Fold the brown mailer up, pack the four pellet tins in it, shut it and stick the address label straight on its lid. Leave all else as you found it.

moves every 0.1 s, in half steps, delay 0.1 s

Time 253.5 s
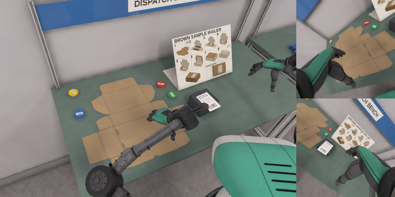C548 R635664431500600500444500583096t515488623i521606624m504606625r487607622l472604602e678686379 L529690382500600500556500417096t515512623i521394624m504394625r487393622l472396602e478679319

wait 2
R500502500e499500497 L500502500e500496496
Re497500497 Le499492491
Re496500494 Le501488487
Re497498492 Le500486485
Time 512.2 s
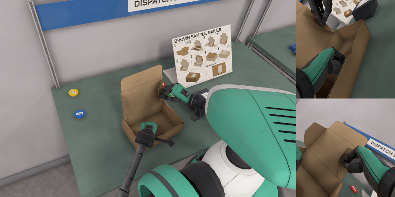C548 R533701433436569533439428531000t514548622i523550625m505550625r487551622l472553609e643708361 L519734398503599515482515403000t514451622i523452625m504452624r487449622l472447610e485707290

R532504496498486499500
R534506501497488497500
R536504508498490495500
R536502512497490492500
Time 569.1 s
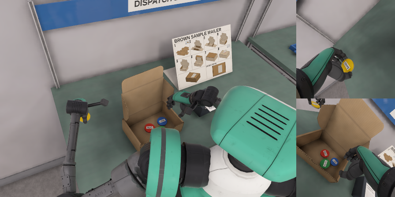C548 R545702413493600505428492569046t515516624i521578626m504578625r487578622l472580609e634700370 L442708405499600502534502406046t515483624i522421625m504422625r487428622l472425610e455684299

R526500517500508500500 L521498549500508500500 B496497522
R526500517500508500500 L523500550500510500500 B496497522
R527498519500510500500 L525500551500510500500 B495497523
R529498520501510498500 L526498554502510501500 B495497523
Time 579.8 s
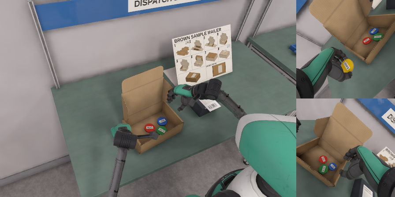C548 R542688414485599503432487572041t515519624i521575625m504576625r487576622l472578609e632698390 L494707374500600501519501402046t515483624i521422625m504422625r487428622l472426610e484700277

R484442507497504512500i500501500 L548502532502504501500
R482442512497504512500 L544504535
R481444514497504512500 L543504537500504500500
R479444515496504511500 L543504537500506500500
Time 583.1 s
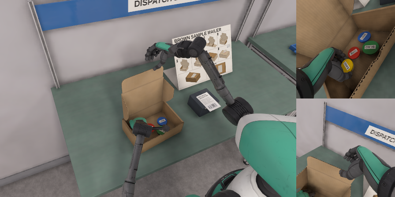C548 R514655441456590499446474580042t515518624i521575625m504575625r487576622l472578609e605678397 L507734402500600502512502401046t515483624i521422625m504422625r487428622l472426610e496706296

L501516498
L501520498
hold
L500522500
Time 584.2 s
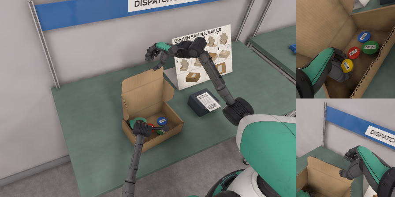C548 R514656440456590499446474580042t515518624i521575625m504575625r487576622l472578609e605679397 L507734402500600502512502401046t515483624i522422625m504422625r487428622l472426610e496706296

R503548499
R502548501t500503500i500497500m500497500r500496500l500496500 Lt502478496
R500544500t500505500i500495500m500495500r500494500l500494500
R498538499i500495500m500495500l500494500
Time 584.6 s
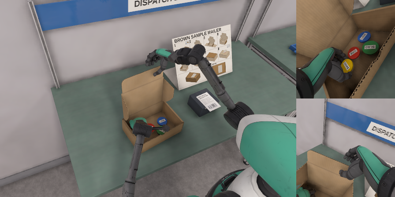C548 R515665440456590499446474580039t515519624i521574625m504574625r487574622l472576609e608685395 L507734402500600502512502401046t515483624i522422625m504422625r487428622l472426610e496706296

R500528500t500505500i500495500m500495500r500494500l500495500
R500518500t500504500i500495500m500495500r500494500l500495500
R499510502t500504500i500495500m500495500r500494500l500495500
Rt500504500i500495500m500495500r500494499l500495500
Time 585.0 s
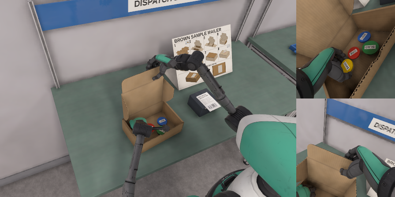C548 R515670439456590499446474580027t515525625i521568625m504568625r487566622l472569609e610688394 L507734402500600502512502401046t515483624i522422625m504422625r487428622l472426610e496706296

Rt500505500i500495500m500495500r500494499l500495500
Rt500505500i500495500m500495500r500494500l500495500
Rt500505500i500494500m500495500r500495500l500495500
Rt500505500i500494500m500495500r500495500l500495500
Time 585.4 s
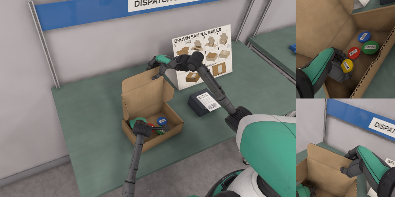C548 R515670439456590499446474580016t515530625i521562626m504562625r487559622l472563609e610688394 L507734402500600502512502401046t515483624i522422625m504422625r487428622l472426610e496706296

Rt500505500i500494500m500495500r500495500l500495500
Rt500505500i500494500m500495500r500495500l500495500
Rt500505500i500494500m500495500r500495500l500495500
Rt500506500i500495500m500495500r500497500l500495500 Lt502479496i499512498
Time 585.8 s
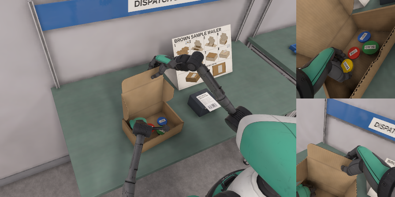C548 R515670439456590499446474580004t515536625i521555626m504556626r487553622l472557609e610688394 L507734402500600502512502401046t515483624i522422625m504422625r487428622l472426610e496706296

R496502505t500504499i500497499m500499500r500496500l500495500
R495504507t501513495i500493496m500498498l500496500
Rt502522491i499488494m500497497
Rt503525489i499488494m500496497
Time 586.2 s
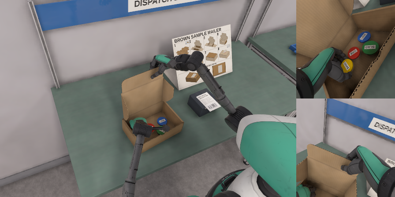C548 R515670439456590498446475580000t515537625i521552626m504552625r487549622l472551609e610687394 L507734402500600502512502401046t515483624i521422625m503422625r487428622l472426610e496706296

Ri499487495m500496499r501496498l501499500 L501524498
Rt502521491r501495498
R499500502503502503500m501496498l501498499
R500502500510502508500i498487494 L498522499
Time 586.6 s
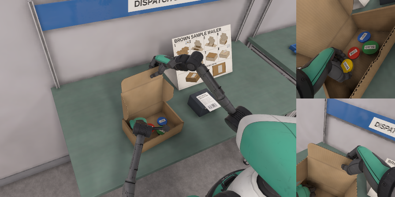C548 R515670439456590499446474580000t516539624i522552626m504551624r487549622l472551609e610688394 L507734402500600502512502401046t514483624i521422625m503422625r487428622l472426610e496706296

R500502500515500510500 Lt502478496i500513498
R500502500515500510500
R503502499515500510500
R503502499517502511500
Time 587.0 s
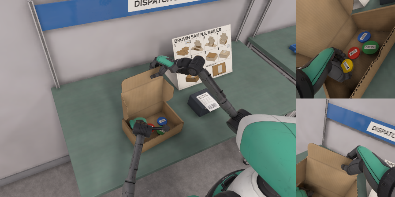C548 R515670439450586507448463577000t516538624i520552625m505551624r487548622l472551609e614692392 L507734402500600502512502401046t515483624i522422625m503422625r487428622l472426610e496706296

R500504500517502511500
R500504500514500512500
R500504500514500512500
R500506500515500510500
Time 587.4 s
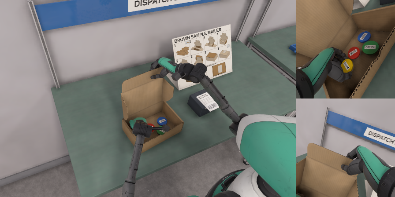C548 R516670438444581516451451572000t516538624i520552625m505551624r487548622l472550609e618697389 L507734402500600502512502401046t515483624i522422625m504422625r487428622l472426610e496706296

R500506500517502511500
R500506500517502511500
R502508501516502513500
R502508501516500513500
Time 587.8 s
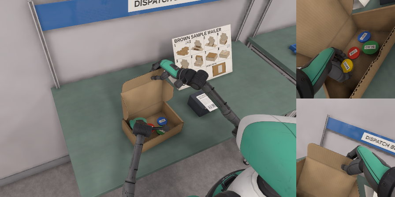C548 R516670437438575525455440566000t516538624i520552625m505551624r487548622l472550609e621701386 L507734402500600502512502401046t515483624i522422625m504422625r487428622l472426610e496706296

R502510501517500511500e524520484 L501524498
R502512501517502511500
R502512501516502513500
R500514500516500513500
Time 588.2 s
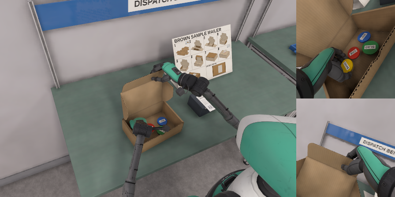C548 R517671437433566533460430559000t516538624i520552625m505551624r487548622l472550609e626705383 L507734402500600502512502401046t514482624i522422625m504422625r487428622l472426610e496706296

R500514500513500510500 L498524499
hold
R498510506503502503500t500521491m500497499r501496498l501499500
hold
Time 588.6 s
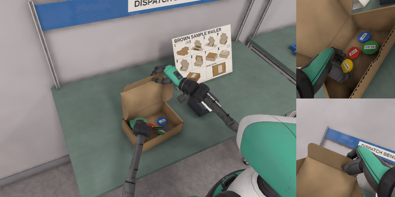C548 R517671436429560537463424553000t516538624i520553625m505551624r487548622l472550609e627707380 L507734402500600502512502401046t514482624i522422625m504422625r487428622l472426610e496706296

hold
hold
R498512506503502503500
R499518504510502508500
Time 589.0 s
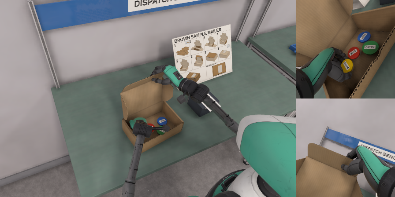C548 R517671436429559538464423552000t516538624i520553625m505551624r487548622l473551609e627708379 L507734402500600502512502401046t514482624i522422625m504422625r487428622l472426610e496706296

R499520502513500510500
R499522502513500510500
R499524502512500509500
R499526502512502509500
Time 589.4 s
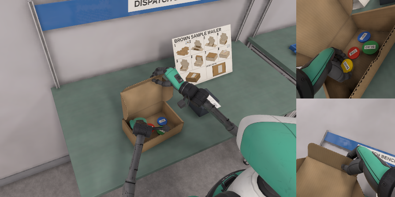C548 R518672435425550543469416544000t516539624i520553625m505551624r487549622l472551609e629711375 L507734402500600502512502401046t514482624i522422625m504422625r487428622l472426610e496706296

R499528504510502508500t500520492r501494497
R498530506508502507500
R496530505506500507500t499519493m500495498
R496532505505500504500
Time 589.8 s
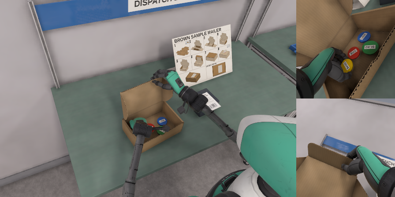C548 R518674434423542548475410537000t516540623i520553626m505552625r487550622l472552610e629715369 L507734402500600502512502401046t514482624i522422625m504422625r487428622l472426610e496706296

R498532506505502504500t500518493m500495497r502492496l501497499
R498532506505502504500
R495530507504502506500
R495530507504502506500
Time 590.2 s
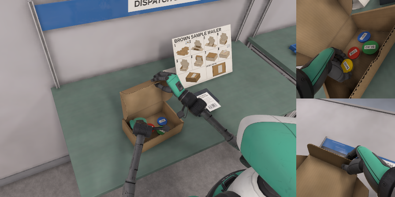C548 R519676434421535550478407530000t516540624i520553625m504552624r486551623l472551610e628717365 L507734402500600502512502401046t514482624i522422625m504422625r487428622l472426610e496706296

R497530507503500503500
R498528506503500503500i500488495r503490495
R497526507502502505500
R497526507502502505500
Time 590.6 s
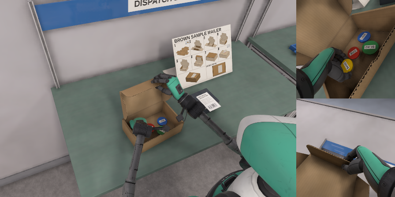C548 R519678433420529552482405525000t515539624i522552625m504552624r487551623l472551609e627719360 L507734402500600502512502401046t514482624i522422625m504422625r487428622l472426610e496706296

R495524507i498490496r502490495l500498499
hold
hold
hold
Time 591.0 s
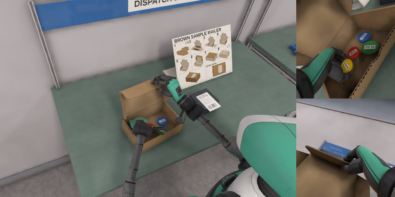C548 R519679433419526553484404522000t515539624i521551625m505552624r488552623l472551609e626719359 L507734402500600502512502401046t514482624i522422625m504422625r487428622l472426610e496706296

R495520507497500501500
R494524509501500503500
R494526509501500503500
R494526509500500504500
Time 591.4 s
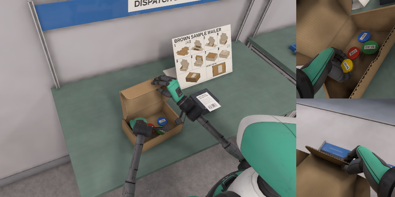C548 R519680433419523554485403519000t515539624i521551625m505552624r488552623l472551609e626720358 L507734402500600502512502401046t514482624i522422625m504422625r487428622l472426610e496706296

R495526507500500504500
R495526507501500503500
Rt501520492i499492497m500495498r501490494
R494522509496500500500
